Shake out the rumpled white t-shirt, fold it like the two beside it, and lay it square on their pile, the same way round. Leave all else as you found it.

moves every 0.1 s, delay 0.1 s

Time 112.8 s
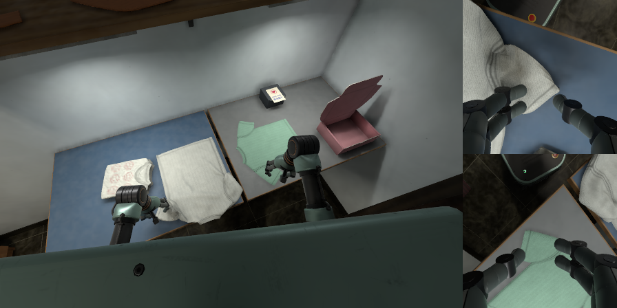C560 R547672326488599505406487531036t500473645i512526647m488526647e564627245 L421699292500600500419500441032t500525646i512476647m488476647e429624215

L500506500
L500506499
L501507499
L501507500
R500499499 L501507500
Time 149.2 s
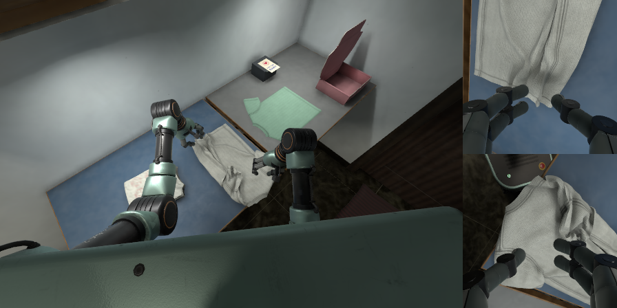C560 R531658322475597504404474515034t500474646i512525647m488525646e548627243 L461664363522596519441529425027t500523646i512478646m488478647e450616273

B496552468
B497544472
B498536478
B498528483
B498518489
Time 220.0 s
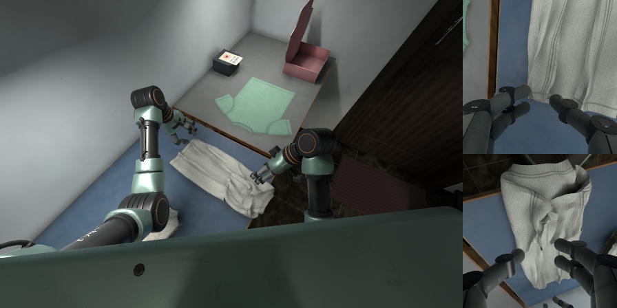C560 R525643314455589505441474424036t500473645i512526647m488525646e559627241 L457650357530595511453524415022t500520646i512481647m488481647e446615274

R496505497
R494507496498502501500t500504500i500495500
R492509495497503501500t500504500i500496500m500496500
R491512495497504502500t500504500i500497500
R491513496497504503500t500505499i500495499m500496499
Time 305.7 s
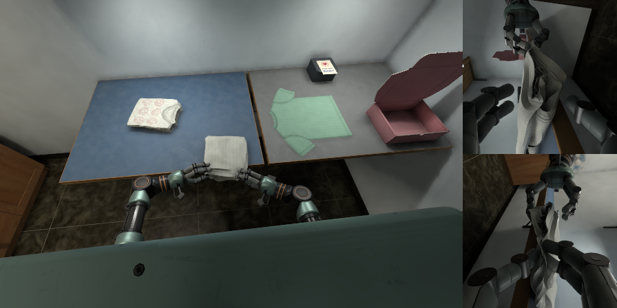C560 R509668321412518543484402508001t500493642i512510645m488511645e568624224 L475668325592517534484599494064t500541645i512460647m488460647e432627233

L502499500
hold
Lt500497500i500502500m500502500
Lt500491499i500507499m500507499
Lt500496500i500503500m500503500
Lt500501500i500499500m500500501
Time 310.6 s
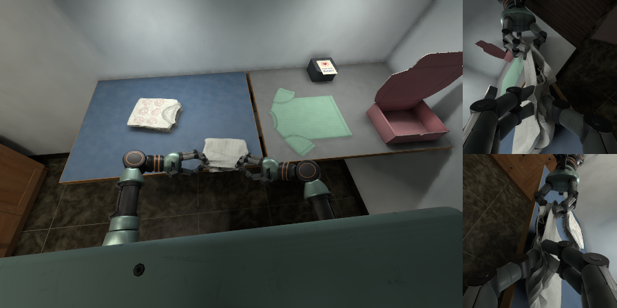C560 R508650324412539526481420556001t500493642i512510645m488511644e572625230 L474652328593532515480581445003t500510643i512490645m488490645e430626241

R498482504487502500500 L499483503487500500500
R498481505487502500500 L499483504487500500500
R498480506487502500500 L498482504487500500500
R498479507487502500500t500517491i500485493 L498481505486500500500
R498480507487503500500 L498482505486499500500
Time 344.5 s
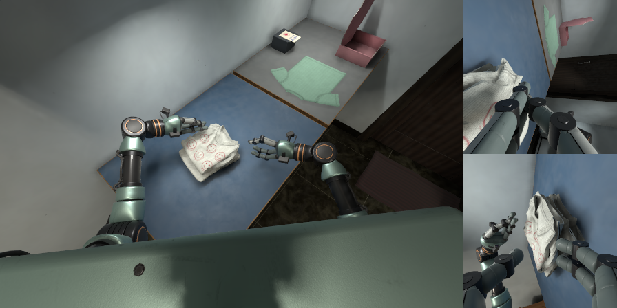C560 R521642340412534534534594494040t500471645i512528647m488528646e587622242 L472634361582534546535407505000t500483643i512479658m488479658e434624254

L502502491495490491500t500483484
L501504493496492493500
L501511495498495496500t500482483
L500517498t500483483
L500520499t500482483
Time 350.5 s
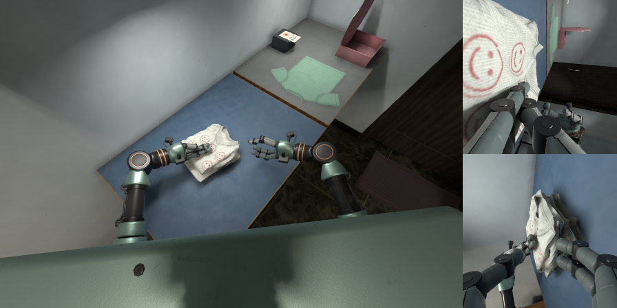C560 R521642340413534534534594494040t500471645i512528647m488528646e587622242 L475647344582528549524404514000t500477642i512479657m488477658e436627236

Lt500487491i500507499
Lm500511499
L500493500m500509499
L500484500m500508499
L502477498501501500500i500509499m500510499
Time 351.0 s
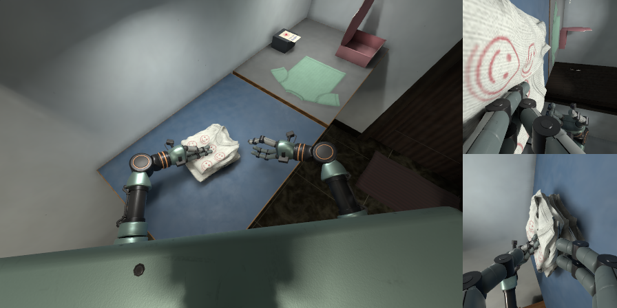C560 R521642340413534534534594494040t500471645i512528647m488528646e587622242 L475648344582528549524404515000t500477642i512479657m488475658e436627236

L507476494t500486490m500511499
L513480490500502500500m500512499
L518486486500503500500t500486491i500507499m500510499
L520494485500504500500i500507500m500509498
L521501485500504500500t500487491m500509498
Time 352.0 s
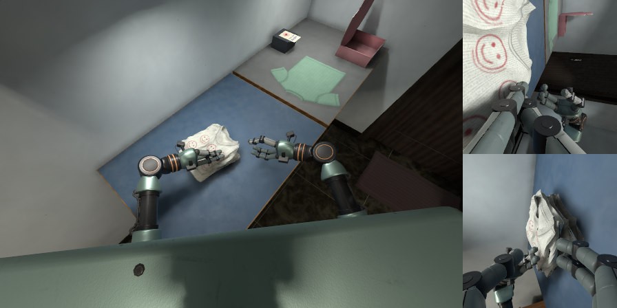C560 R521642340413534534534594494040t500471645i512528647m488528646e586622242 L488644335586528544525404512000t500477643i512477658m488479657e447627231

L499510499t500485490i500512498m500507499
L499505499m500507499
L499501499t500487491i500513498m500508499
L500493499m500509499
L500484499m500510499
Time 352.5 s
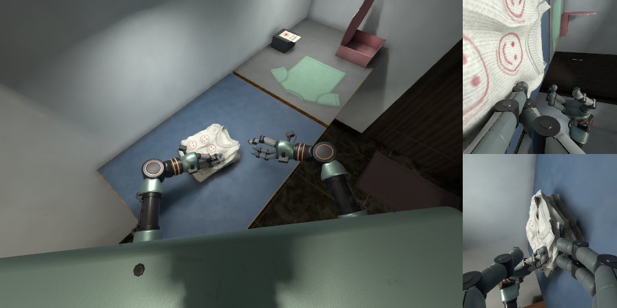C560 R521642340413534534534594494040t500471645i512528647m488528646e586622242 L488649335586528544525404512000t500477643i512477658m488480656e447627231

L499476500m500508499
L497469501i500513498
L492465504500499499500t500486490m500508499
L486467509500498499500m500507499
L479470513500497500500i500512497m500507500
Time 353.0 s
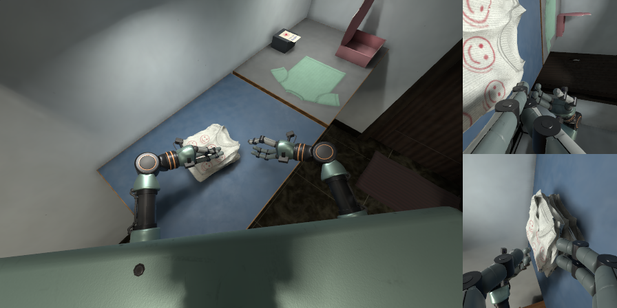C560 R521642340412534534534594494040t500471645i512528647m488528646e586622242 L486635336585528544525404513000t500478643i512478658m488480657e444627233

L473470517501496500500t500486491i500512497m500506500
L472473525501495500500i500512496m500506500
L476478534500493500500i500511496m500511499
L481483539500493499500t500488492
L485487539500493500500t500488491i500505497
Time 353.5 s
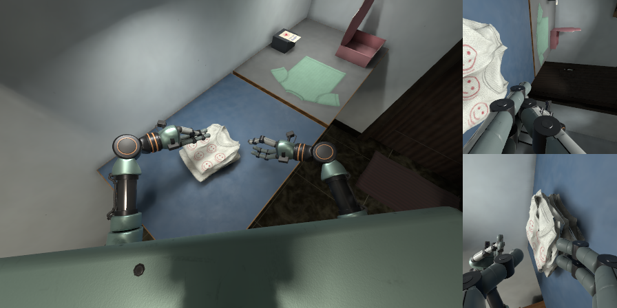C560 R521642340413534534534594494040t500471645i512528647m488528646e587622242 L473622350581528552524404515000t500477643i512481656m488477658e433626245

L490492528500495500500t500489492i500505498
L495495513i500505499
Lt500488491m500512498
Li500505500m500511497
hold
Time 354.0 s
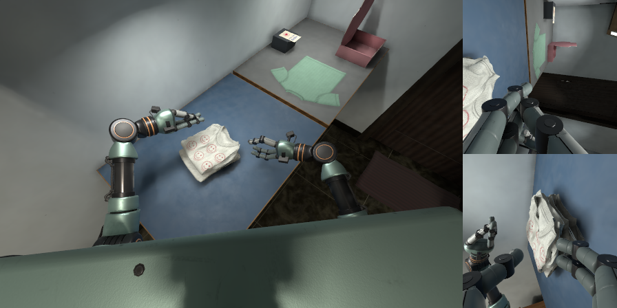C560 R521642340413534534534594494040t500471645i512528647m488528646e587622242 L469619360578528556522404516000t500478643i512482655m488477658e431625250

R501497499t500497500i500503500m500503500 L499498499t500487491i500505500
R502494498 L497496498t500488491i500505500m500504499
R503492498t500493500i500507500m500506500 L495494497i500505500m500505500
R504490497i500505500m500505500 L495493496t500489492i500505501m500506500
R504488497t500493500i500507500m500507500 L495492496t500488492m500506500
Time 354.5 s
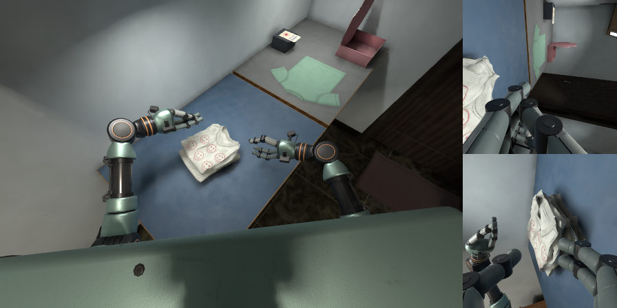C560 R522640340413534534534594494049t500466645i512532647m488532646e589621242 L468618359578528556522404516000t500476642i512479657m488478657e429624250

R505488497t500495500i500506500m500506500 L494492496t500488491i500504500m500505500
R505487498t500493500i500507500m500507500 L494491496t500489492i500502500m500504500
R505487498t500494500i500506500m500506500 L493491496t500490492i500502500
R505486497t500493500i500507500m500507500 L493491496t500490491i500504500m500509499
R505486496t500494500i500506500m500506500 L493490496t500488490m500509499
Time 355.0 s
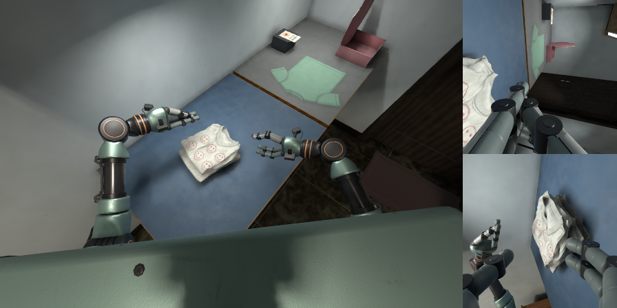C560 R525634339413534534534594494067t500457645i512541647m488541647e596618242 L465614357578528556522404516000t500477642i512477658m488476658e425624250

R505485496t500494500i500507500m500507500 L493489495t500488489i500505499
R506485497t500494500i500506500m500506500 L492490495t500488489
R506485497t500493500i500507500m500507500 L492490495t500488488i500503500
R506485497t500494500i500506500m500506500 L492490496t500487487i500508499
R506485496t500494500i500506500m500506500 L492490496t500486486i500507499
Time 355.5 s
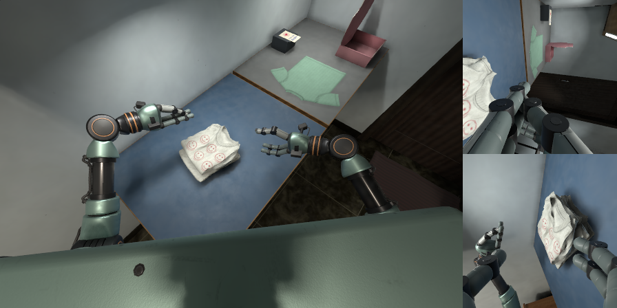C560 R528627338413534534534594494087t500447645i512551647m488551647e605612242 L461609355578528556522404516000t500478641i512479658m488478658e418622249

R506485497t500494500i500506500m500506500 L493490496t500488489i500502500
R505485497t500495500i500505500m500505500 L493490495t500487487i500502500m500507499
R505485497t500494500i500507500m500507500 L493489495t500489489i500502500
R506485496t500495500 L492490495i500504499
R506485496t500493500i500507500m500507500 L492490496t500488488
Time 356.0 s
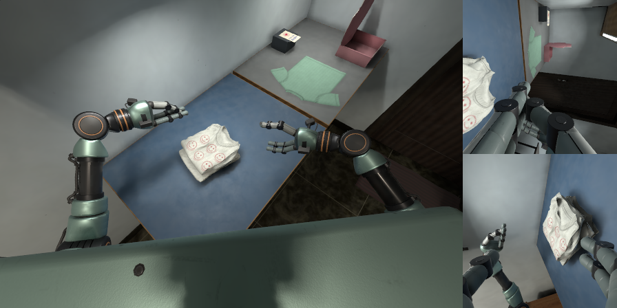C560 R531619337413534534534594494105t500439645i512560647m488560647e615604244 L457604354578528556522404516000t500480641i512480658m488481657e412620248

R505487497 L493491496t500488488
R505487497t500493500i500507499m500507499 L494491496t500488487i500505500
R504488497m500505500 L494492496
R504489497t500494501i500507500m500507500 L494492496t500487487
R504489497t500495500m500505500 L494493496t500487487
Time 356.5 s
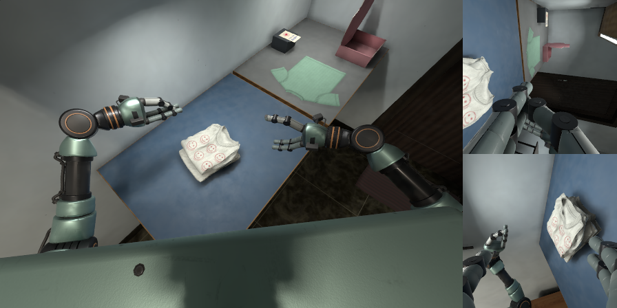C560 R533613335413534534534594494124t500429645i512570646m488570647e625593246 L454600352578528556522404516000t500482641i512482657m488482657e406618247

R504490498 L495493497
R502492498 L496495497
Lt500484485
hold
Lt500483484
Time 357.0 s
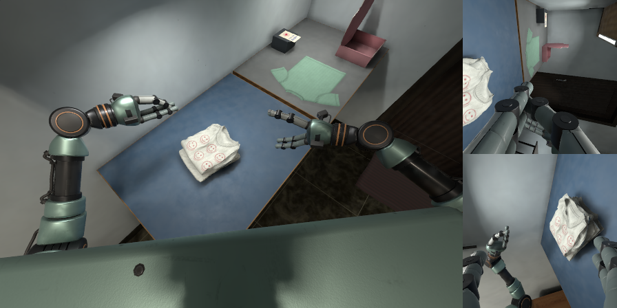C560 R535610335413534534534594494126t500425645i512574647m488574646e629586248 L452598351578528556522404516000t500482640i512483657m488483657e403616247

L500499499
Lt500483483
R501499499 Lt500486486
Lt500486486
R501498498 Lt500485486
Lt500486487
Lt500485486
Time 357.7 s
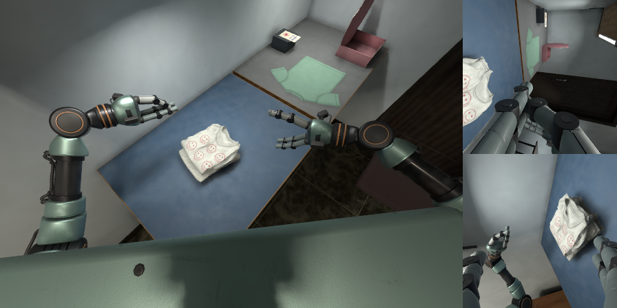C560 R535610335413534534534594494126t500425645i512574647m488574646e630585248 L452598351578528556522404516000t500482640i512482657m488482657e403616247

hold
Li500501500m500501500
Lt500502498i500492501m500492501
Lt500524507i500479500m500472499
Lt500556511i500459495m500460496
Lt500586504i500445489m500452491
Lt500572495i500459490m500469492
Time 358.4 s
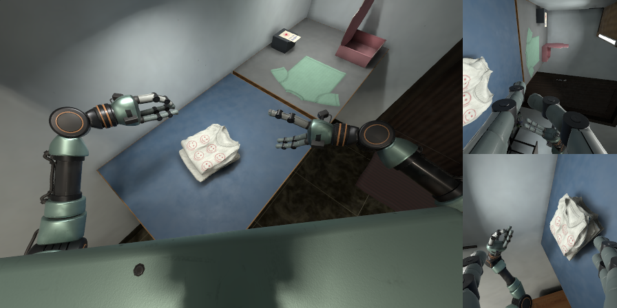C560 R535609335413534534534594494126t500425645i512574647m488574646e630585248 L452598351578528556522404516046t500519651i512459657m488453656e403616247

Lt500544491m500479493
Li500485494m500490496
Lt500504498i500488494
Lt500500501
Li500494497
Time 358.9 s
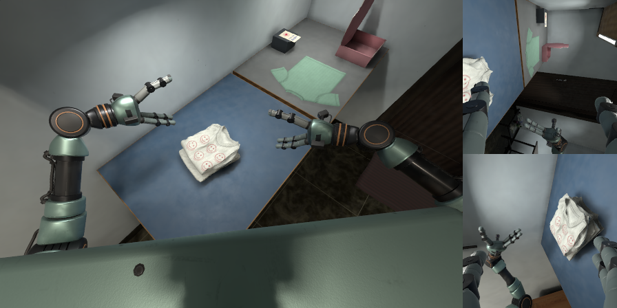C560 R535609335413534534534594494126t500425645i512574647m488574646e630585248 L452598351578528556522404516126t500577644i512427649m488425648e403616247

Lt500499501
hold
hold
Lt500499500m500501499
Lt500499501i500497498
Li500497498
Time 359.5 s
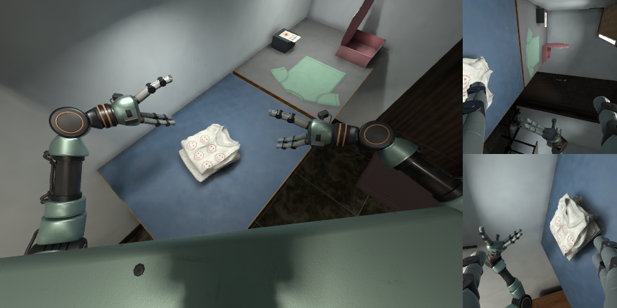C560 R535609335413534534534594494126t500425645i512574647m488574646e630585248 L452598351578528556522404516126t500576645i512425648m488427647e403616247

hold
Li500496497
Li500495497
hold
hold
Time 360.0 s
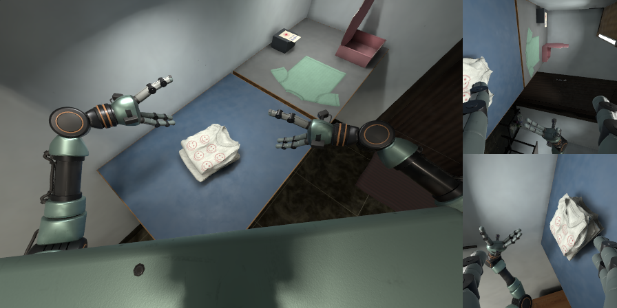C560 R535609335413534534534594494126t500425645i512574647m488574646e630585248 L452598351578528556522404516126t500576646i512427649m488426647e403616247

hold
hold
hold
hold
hold
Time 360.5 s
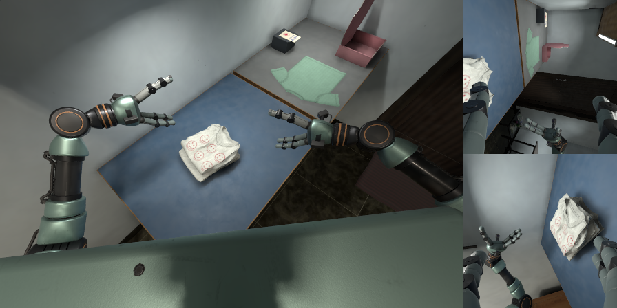C560 R535609335413534534534594494126t500425645i512574647m488574646e630585248 L452598351578528556522404516126t500576646i512427649m488426647e403616247

done
